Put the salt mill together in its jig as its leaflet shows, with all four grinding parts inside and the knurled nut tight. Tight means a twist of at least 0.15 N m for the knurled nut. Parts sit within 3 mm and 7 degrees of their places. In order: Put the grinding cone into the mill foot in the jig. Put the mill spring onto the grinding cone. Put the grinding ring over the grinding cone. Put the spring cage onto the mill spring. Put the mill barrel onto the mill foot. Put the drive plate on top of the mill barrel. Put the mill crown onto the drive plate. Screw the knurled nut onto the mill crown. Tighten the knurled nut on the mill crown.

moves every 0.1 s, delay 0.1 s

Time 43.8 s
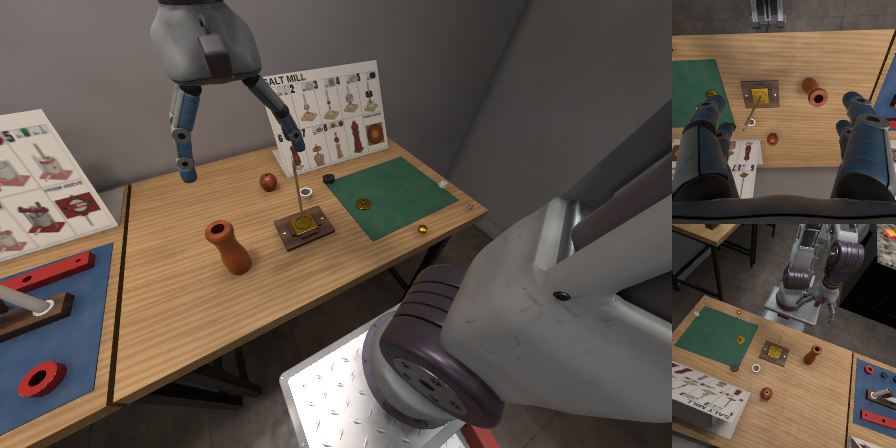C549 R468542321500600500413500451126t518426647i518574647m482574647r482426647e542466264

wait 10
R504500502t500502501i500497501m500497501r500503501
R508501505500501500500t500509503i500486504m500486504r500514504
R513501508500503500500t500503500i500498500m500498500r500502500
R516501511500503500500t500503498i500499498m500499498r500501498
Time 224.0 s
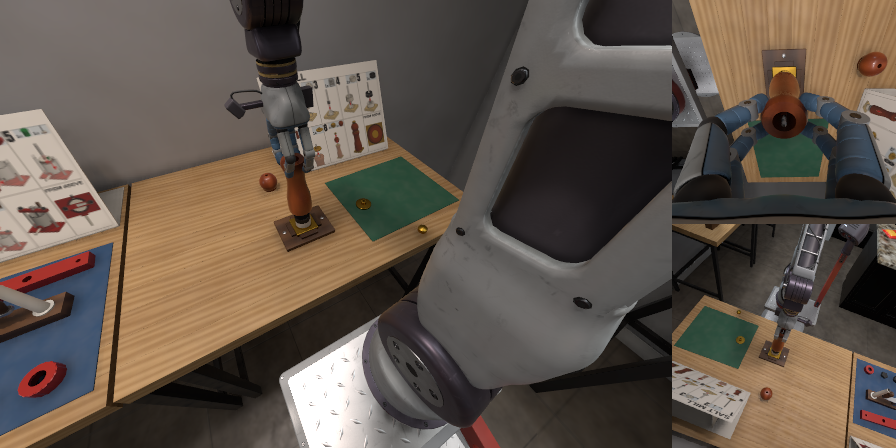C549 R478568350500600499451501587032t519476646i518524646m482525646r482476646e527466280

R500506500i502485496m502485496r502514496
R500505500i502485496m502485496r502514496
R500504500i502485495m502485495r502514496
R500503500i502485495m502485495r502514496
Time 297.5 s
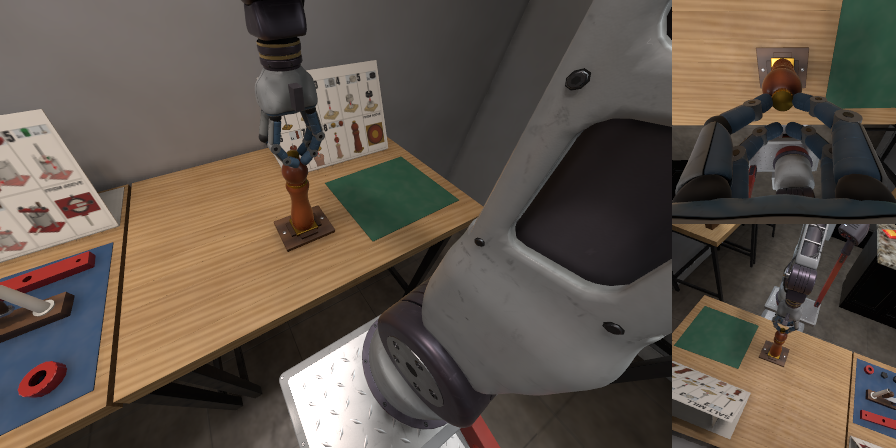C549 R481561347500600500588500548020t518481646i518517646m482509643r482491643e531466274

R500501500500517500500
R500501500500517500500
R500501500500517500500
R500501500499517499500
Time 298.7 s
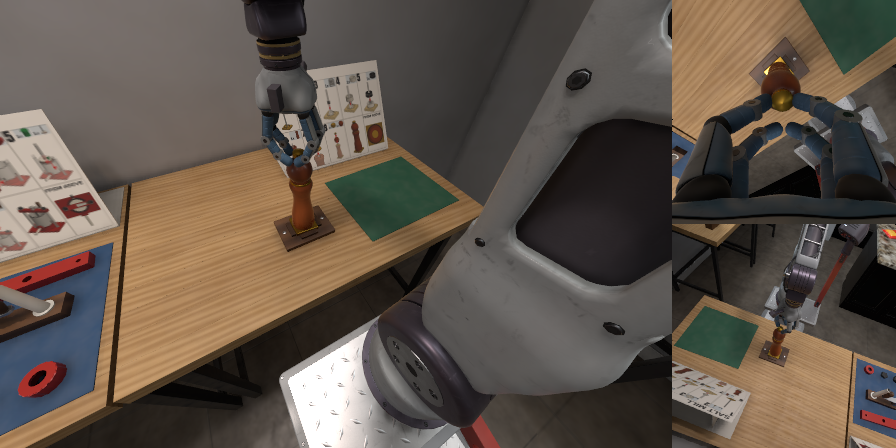C549 R481561347500600500598500478020t518481646i518517646m482509643r482491643e531466275

R500501501500517500500
R500501501500513500500
R500501500500507500500
hold
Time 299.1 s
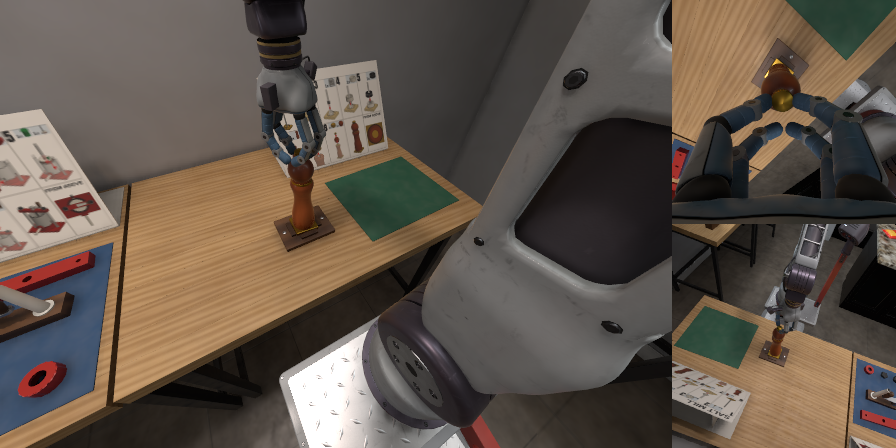C549 R481561348500600500592500460020t518481646i518517646m482509643r482491643e531466275

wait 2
R500500500500500500500t500503499i500496499
Rt500499500i500499500
Ri500501500m500501500r500499500
hold
Rt500500499i500502500m500502500r500498500
Ri500502500m500502500r500498500
Rt500498500i500503500m500504500r500496500
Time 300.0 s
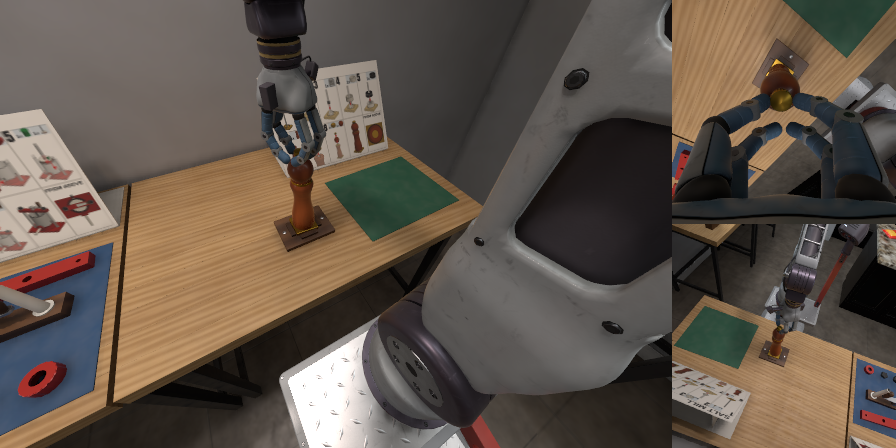C549 R481561348500600500591500458025t518477646i518519646m482511643r482489643e531466275

Ri500502500r500497500
Rt500499500
hold
hold
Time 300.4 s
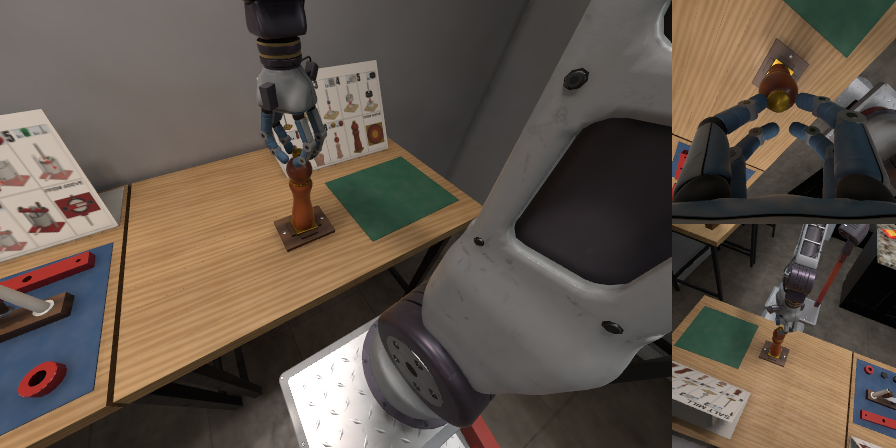C549 R481561348500600500591500458030t518475647i518521646m482514643r482486643e531466275

Rt500502499
hold
hold
Rt500503500
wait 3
R500500500500498500500
R501500500500487500500
R501500500500475500500t500503499
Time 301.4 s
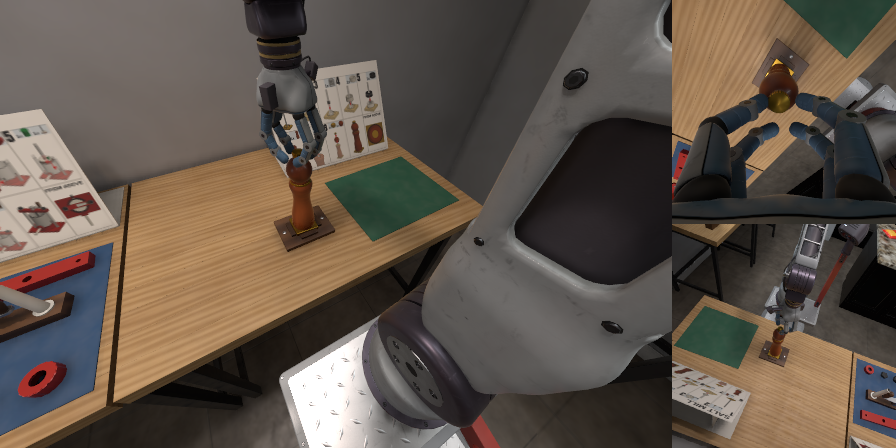C549 R481561348500600500593500464029t518476647i518521646m482514643r482486643e531466275

R502500499500468500500
R502500499500467500500
R502500500500467500500
R501500501500467500500
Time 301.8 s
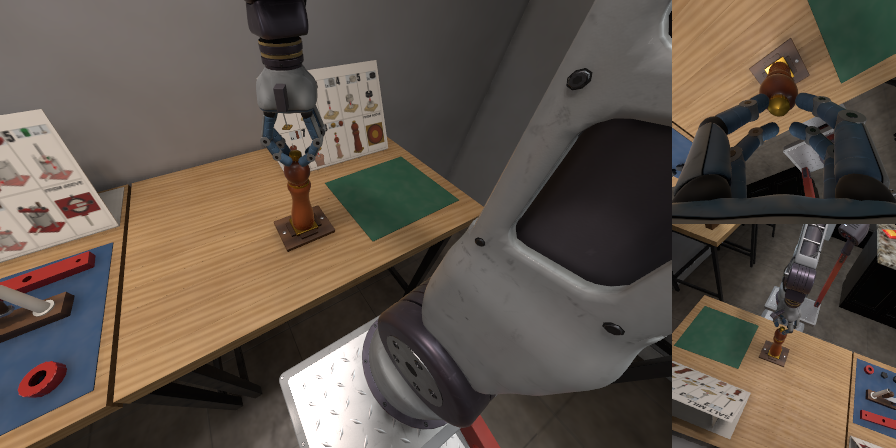C549 R481561348500600500600500503028t518477646i518521646m482514643r482486643e532466274

R501500500500467501500
R500500500500467501500
R500500500500467500500
R500500500500467500500t500501500
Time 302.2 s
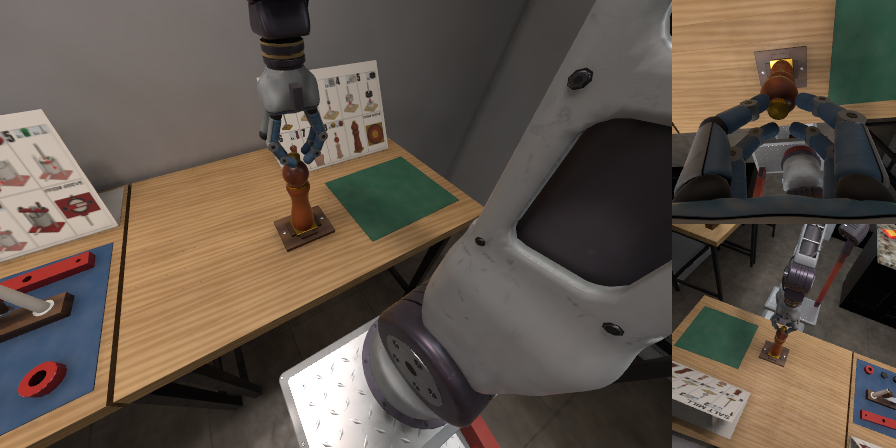C549 R481561348499600500585501552027t518478646i518521646m482514643r482486643e531466274

R501500500500467500500
R501500500500467500500t500500499
R500500500500467500500t500499500i500501500m500503501r500496501
R500499499500467500500m500506502r500494502
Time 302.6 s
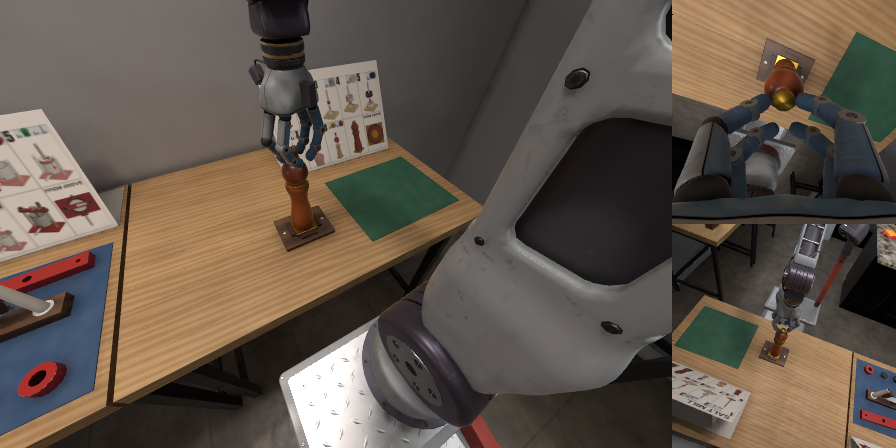C549 R482561348500600499553501585028t518478646i518522646m482514643r482485643e531466274

R500500500500467500500i500501500m500506502
R500500500500466500500
R500500500499466500500
R500500499499469500500i500498500
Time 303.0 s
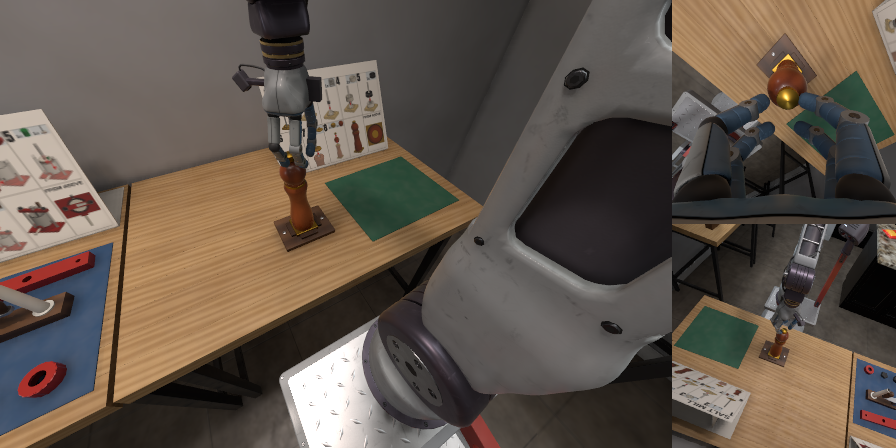C549 R482561348500600499515501599031t518477646i518524646m482520645r482480645e531466274

R499500500500480500500i500497500
Ri500496500
hold
R500501499i500495499
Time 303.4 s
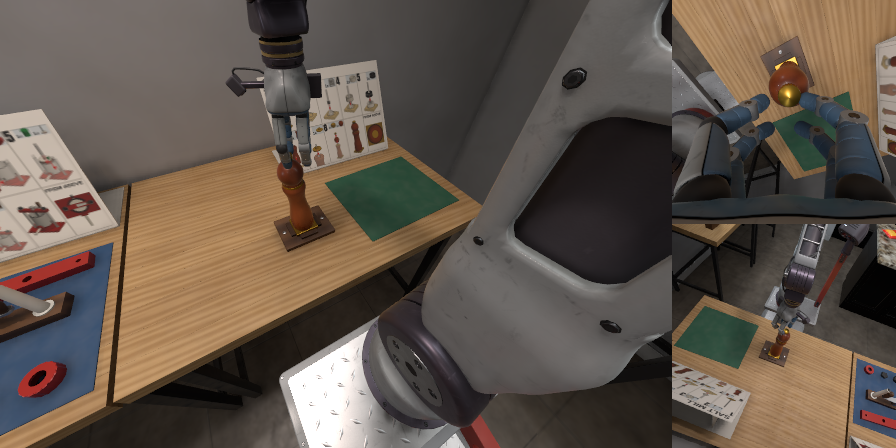C549 R482561348500600499491501600031t518477646i518524647m482520645r482480645e531466275

hold
hold
Ri500496499
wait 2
Rt500502500i500499500m500500501r500500501
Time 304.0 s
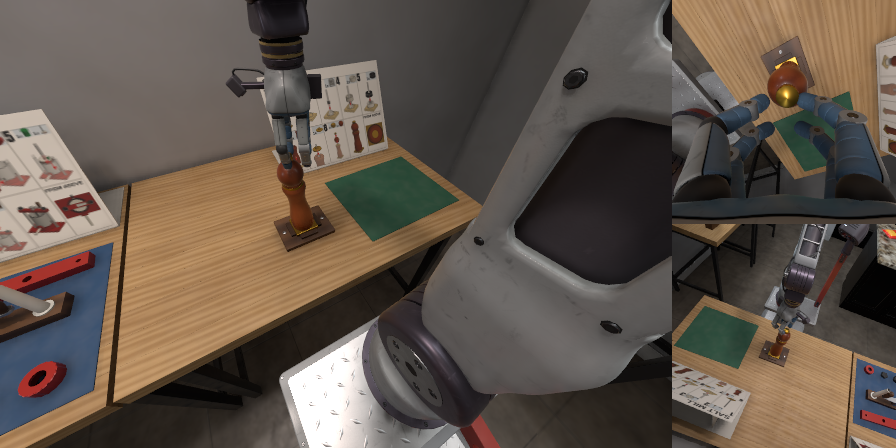C549 R482561348500600499491501600029t518477646i518522646m482520645r482480645e531466275

Rt500504500i500501500m500498501r500502501
Rr500502501
Rt500504501m500497501r500503501
Rt500504500i500499500m500496500r500504500
Rt500504500i500499500m500496500r500505500
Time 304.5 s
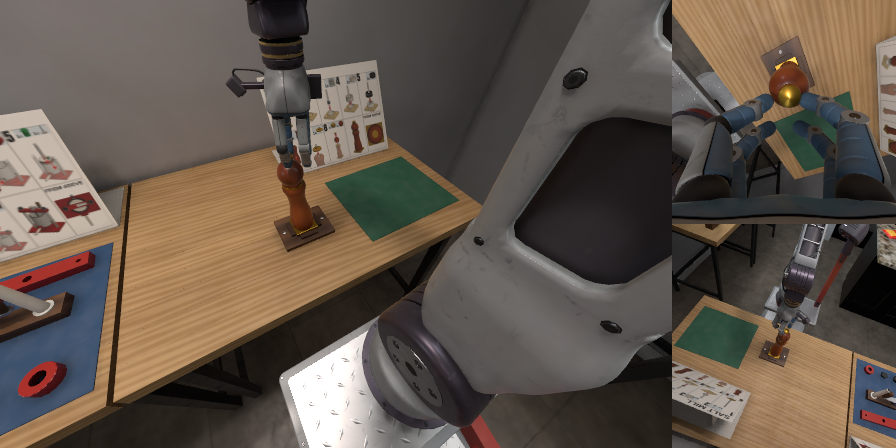C549 R482561348500600499491501600027t518482647i518525647m482518647r482482647e531466275

Rt500505500i500499500m500495500r500505500
Rt500504500i500499500m500496500r500505500
Rt500505500i500499500m500495500r500505500
Rt500505500m500495500r500505500
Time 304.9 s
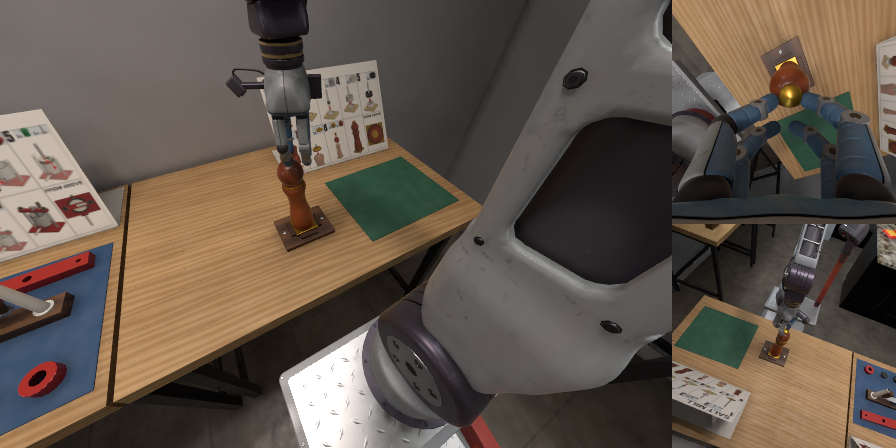C549 R482561348500600499491501600022t518488646i518526647m482512646r482488647e531466275

R500500500t500505500m500495500r500505500
Rt500499500m500495500r500505500
Rt500501499m500499499r500501499
Rt500505498i500492498m500495497r500505497
Rt500509496i500487496m500491495r500509495
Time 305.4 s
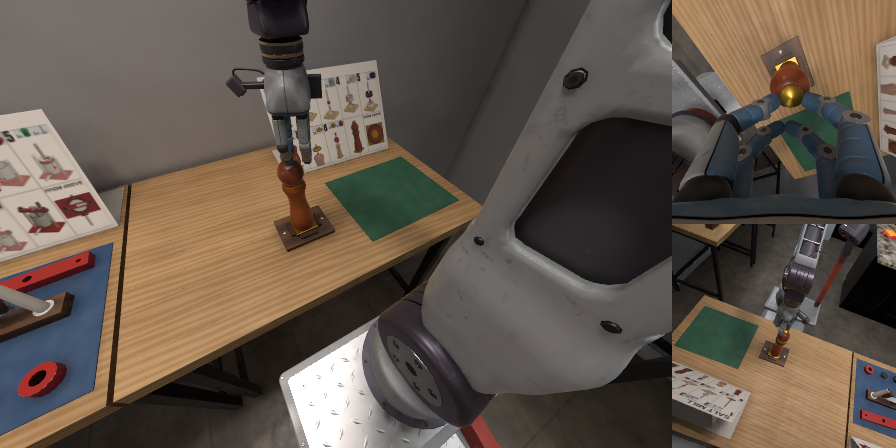C549 R482561348500600499491501600019t518491647i518526647m482507646r482494646e531466275

Rt500508497
Rm500492497
Ri500489497
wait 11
R500500500500507500500
R500500500500519500500
R500500500500529500500
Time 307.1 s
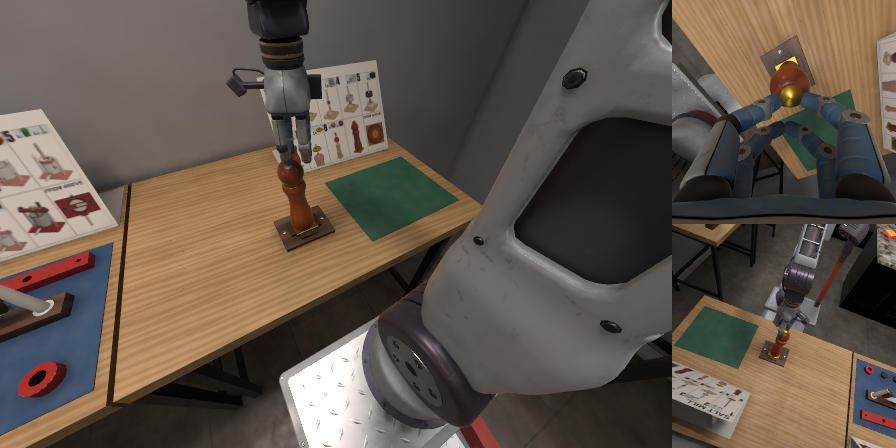C549 R482561348500600499502501600018t518491646i518525646m482506646r482494645e531466275

R500500500500533500500
R499500500500533500500
R500500500500533500500
R500499500500533500500
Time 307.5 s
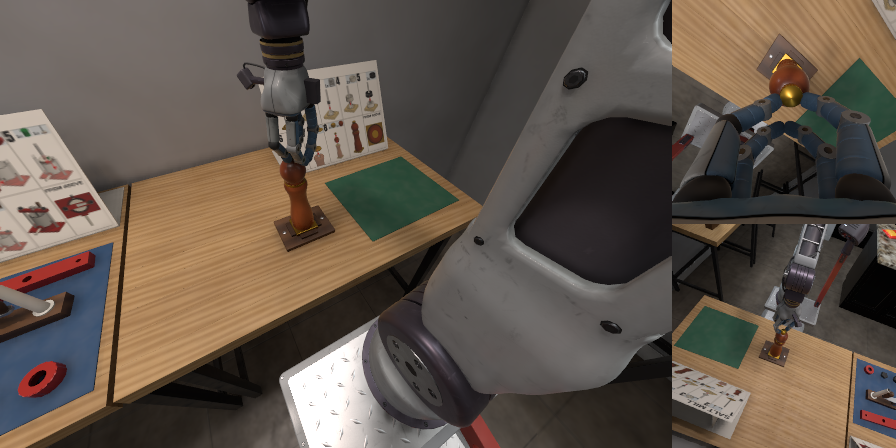C549 R481561347500600499546501589018t518491646i518526647m482506646r482494645e531466275

R500499500500533500500
R500500500500533500500
R500500500500527500500
hold
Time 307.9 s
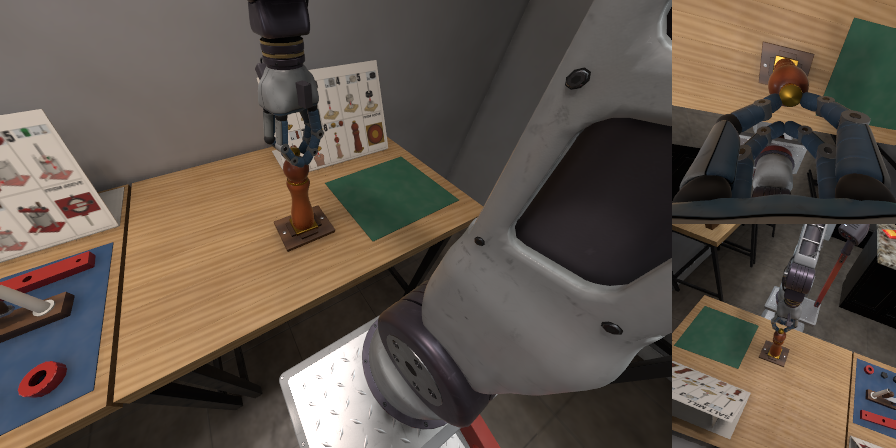C549 R482561347499600499580502561018t518491646i518525646m482506646r482494645e532466274

R500500501501504499500
hold
R500500500500500500500
hold
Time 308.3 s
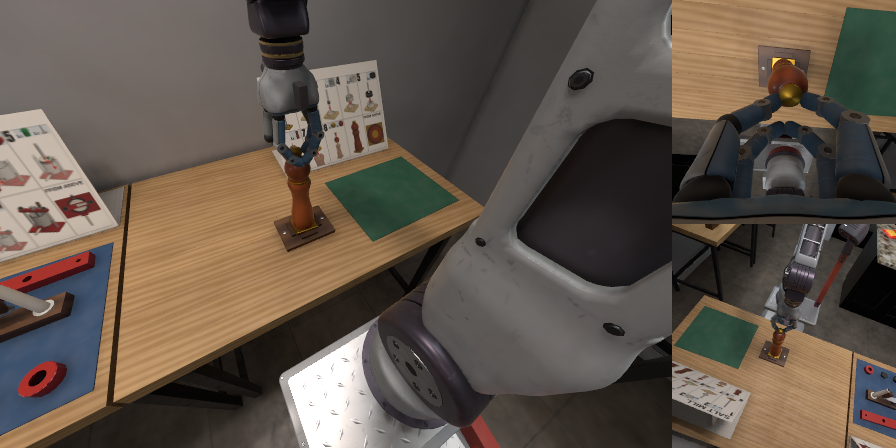C549 R481561347499600499582501558018t518491646i518525646m482506646r482494645e532466274

hold
Rt500505498i500492498m500494498r500506498
Rt500502499i500497499m500498499r500502499
Rt500499500i500501500m500501500r500499500
hold
Ri500501500m500501500r500499500
Rt500499500i500501500m500501500
Rt500497500i500503500m500503500r500497500
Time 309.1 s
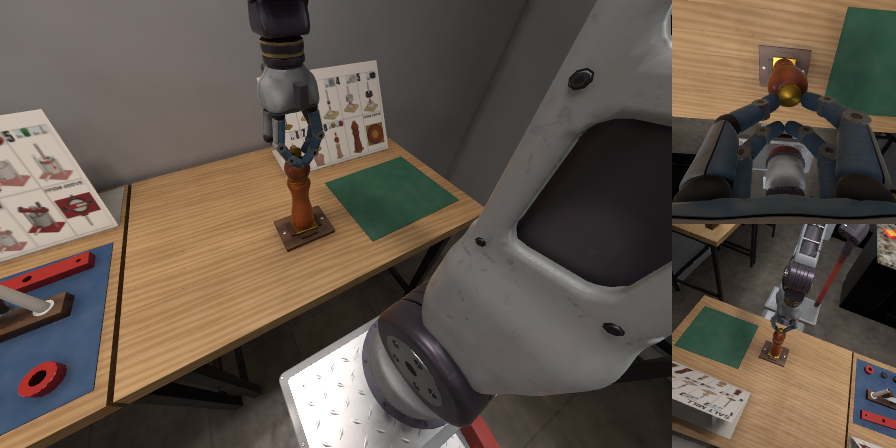C549 R481561347499600499582501558021t518489647i518527647m482508646r482492646e532466274

Rt500491499i500507500m500509500r500491500
Rt501487499i500509500m500513501r500486501
Rt501489499i500506500m500511501
Rt501493499m500507500r500493500
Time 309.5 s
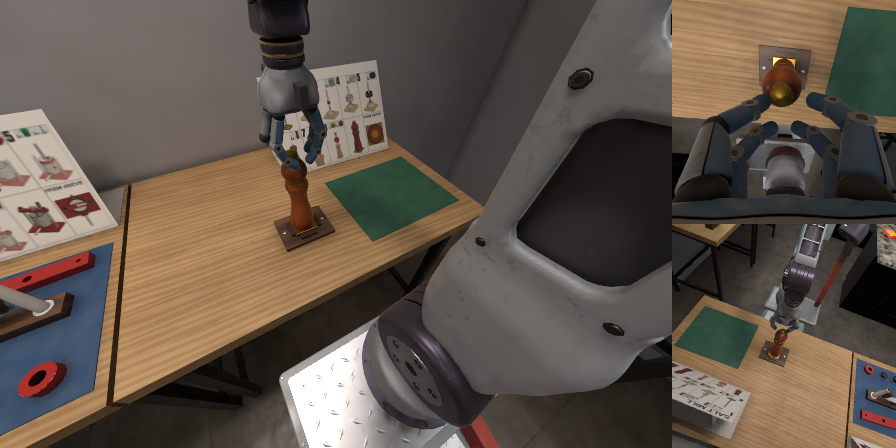C549 R481561347499600499582501558043t519475646i518535647m482519647r482481647e532466274

Rt500499500i500499500r500497500
Rt500503500i500498500m500502500r500498500
Rt500504501i500497500
Ri500497500
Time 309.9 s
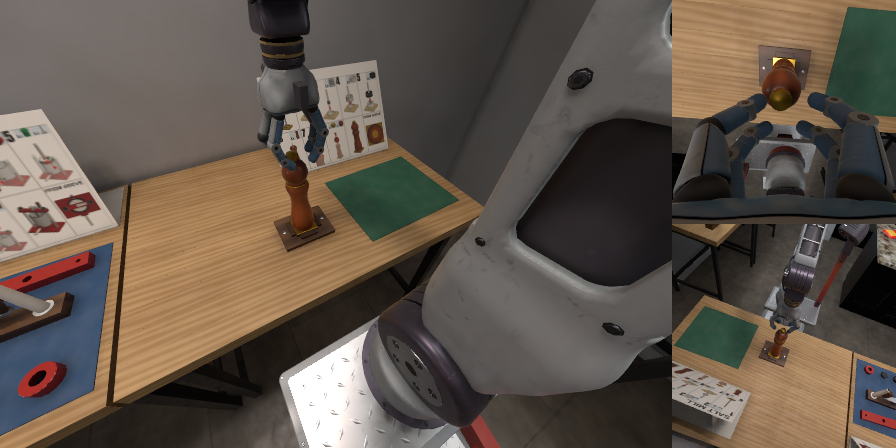C549 R481561347499600499582501558042t519476646i518534647m482523646r482477646e532466274

Ri500497500
Ri500497500
Ri500497500
Ri500497500
Ri500497500
Ri500497500
Ri500497500
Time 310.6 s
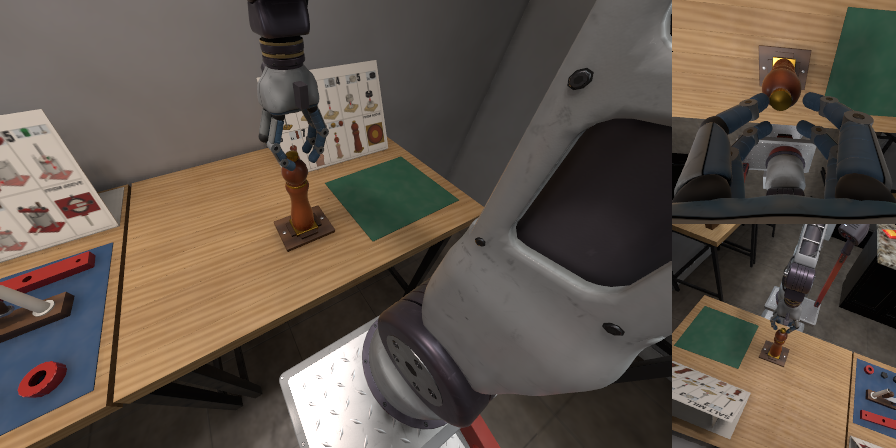C549 R481561347499600499582501558035t519477647i518528647m482523647r482477647e532466274

Ri500497500
Ri500497500
Ri500497500
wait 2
R500502500501494499500t500497500i500503500m500504500r500496500
R499503500501488499500t500496500i500505500m500505500r500495500
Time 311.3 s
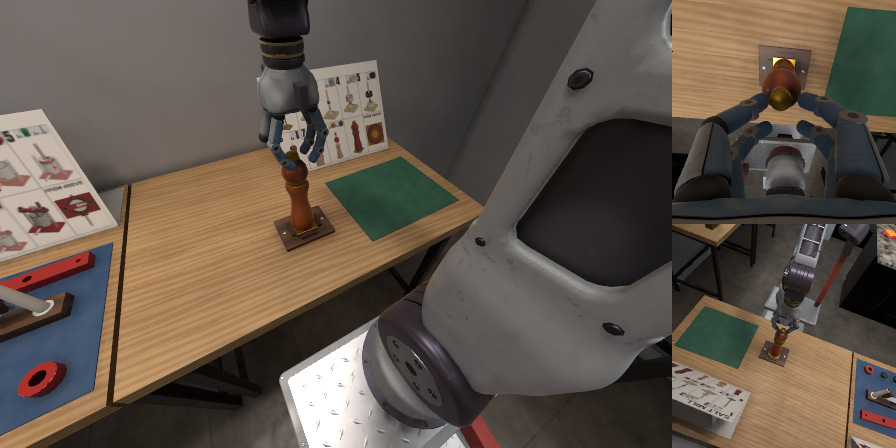C549 R481561347499600499581501558031t519476647i518523647m482523647r482477647e532466274

R500503501500481500500
R502501502500475500500
R503500504500468500500
R503500505500463500500
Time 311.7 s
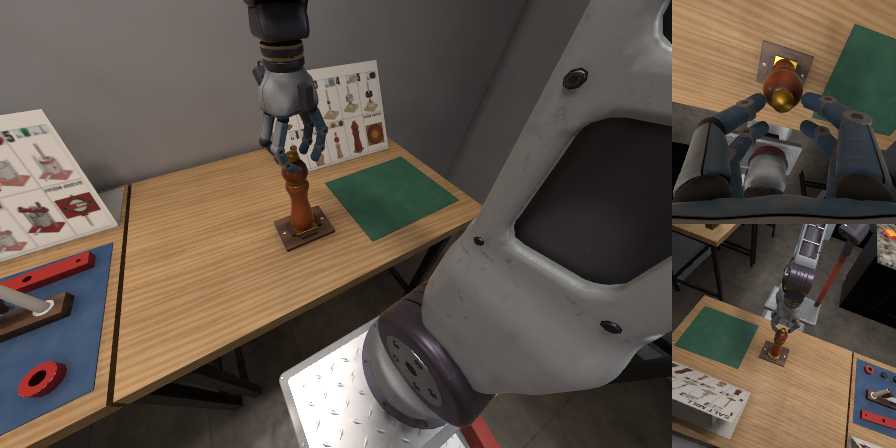C549 R482562348500600500561500579039t519473647i518528647m482528647r482472647e531466275

R503500506500460500500
R502500506500460500500
R501500507500460500500
R500500507500459500500
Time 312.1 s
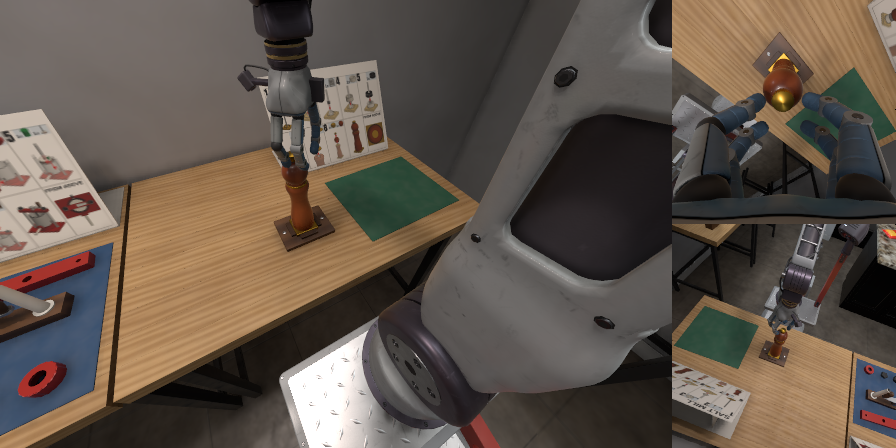C549 R483562350500600500517500598039t519473647i518528647m482528647r482472647e531466276

R499500506500459500500
R497500506500459500500
R497500506500460500500
R497500506500460500500
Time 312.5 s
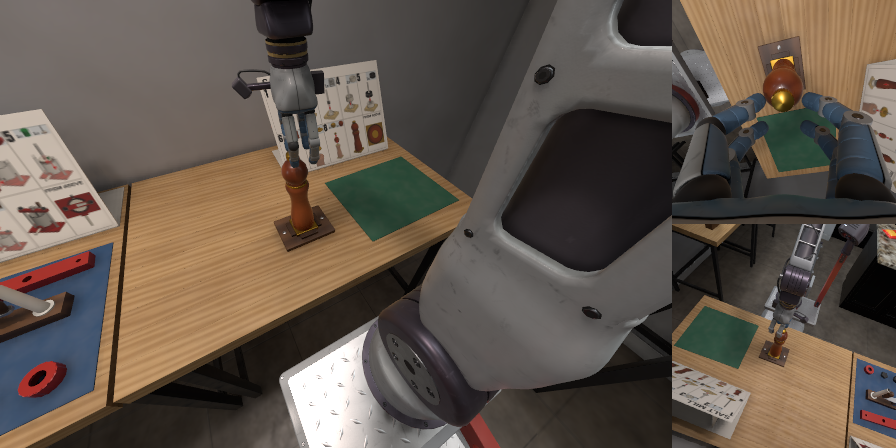C549 R482562353500600500461500592039t519473647i518528647m482528647r482472647e530466278

R496500505500459500500
R495500504500459500500
R494500503500459500500
R494500503500460500500
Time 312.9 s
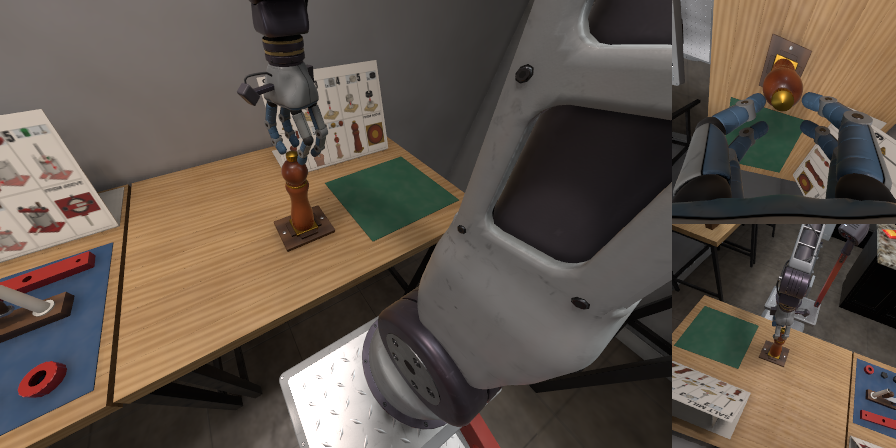C549 R480561355500600500414500551039t519473647i518528647m482528647r482472647e528466280

R493500502500460500500
R494500501500459500500
R494500500500459500500
R494500499500460500500
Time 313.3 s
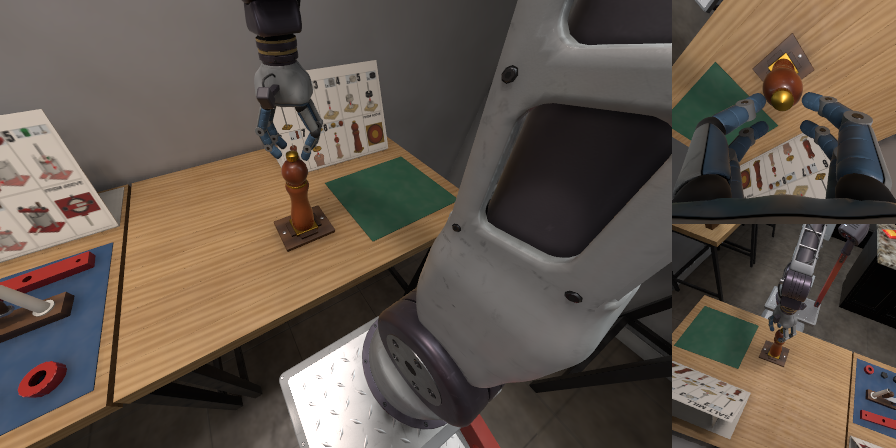C549 R478562355500600500400500504039t519473647i518528647m482528647r482472647e527466281

R494500498500460500500
R494501497500459500500
R494500496500459500500
R495500495500460500500
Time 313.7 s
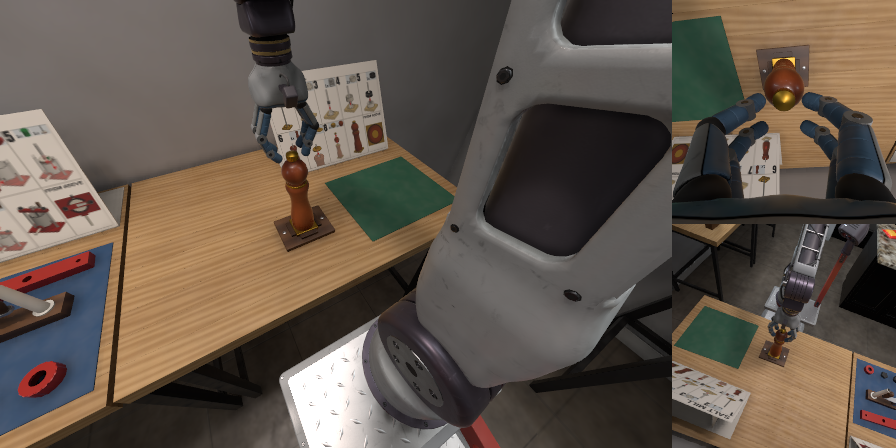C549 R476562355500600500414500450039t519473647i518528647m482528647r482472647e526467282

R496500495500460500500
R497500494500459500500
R497500494500459500500
R498500494500460500500
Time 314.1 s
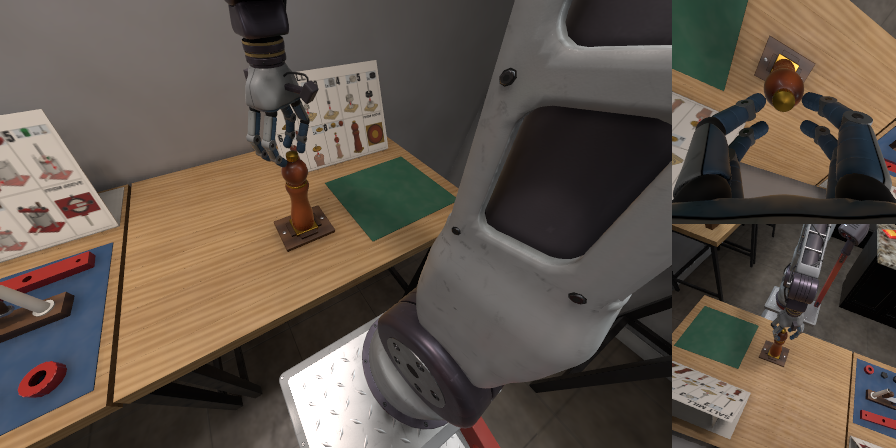C549 R474562352500600500461500408039t519473647i518528647m482528647r482472647e527466281

R499500495500465500500
R500500495500471500500
R500500497500478500500
R500500498500484500500
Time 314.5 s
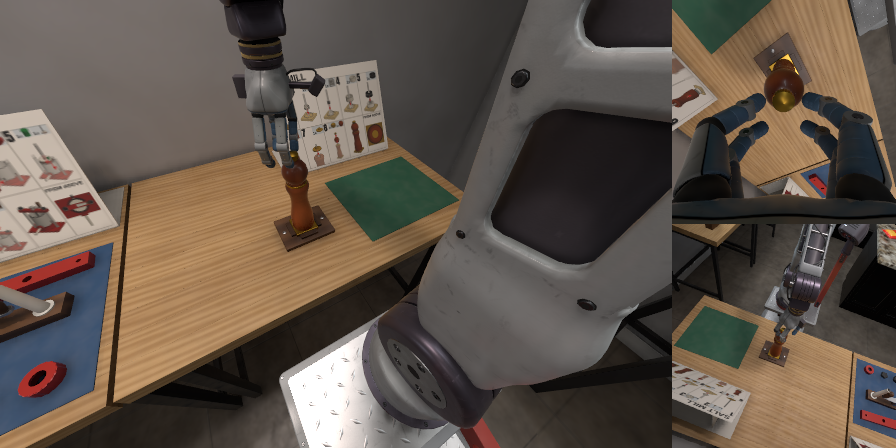C549 R474562350500600500502500400039t519473647i518528647m482528647r482472647e527466280

R500499499500491500500
hold
R500500500
hold
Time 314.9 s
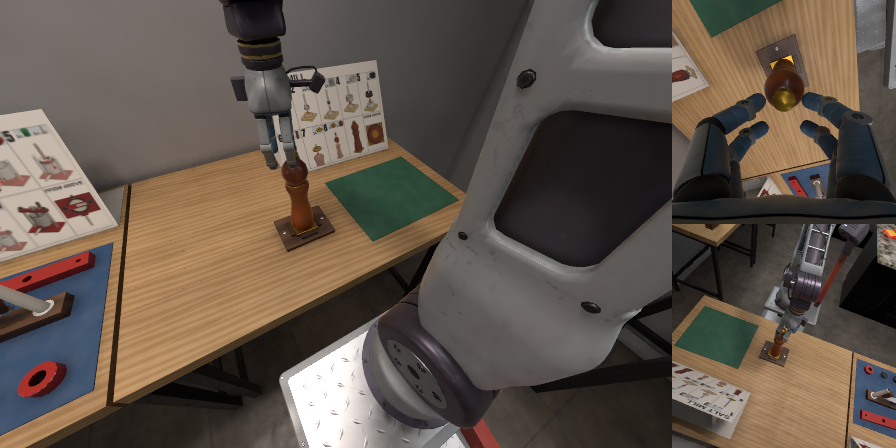C549 R474562350500600500517500401039t519473647i518528647m482528647r482472647e527466279

hold
Rt500504500i500496500m500496500r500503500
Rt500508500i500493500m500493500r500507500
Rt500510500i500490500m500490500r500510500
Rt500506500i500493500m500493500r500510500
Rt500505500i500495500m500495500r500505500
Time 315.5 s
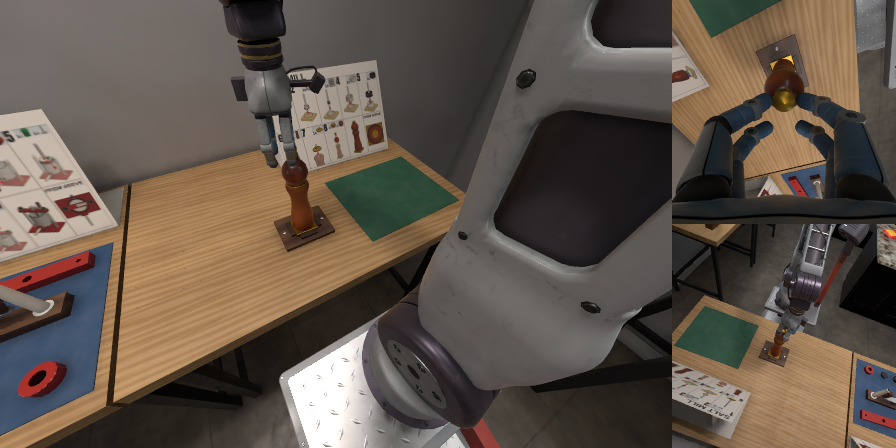C549 R474562350500600500517500401022t519481647i518520647m482519647r482481647e527466279

Rt500503499i500498499m500499499r500501499
Rt500508497i500491497m500492497r500507497
Rt500512495i500483493m500485494r500514494
Rt500515494i500479492m500483493r500517493
Ri500480492r500511495
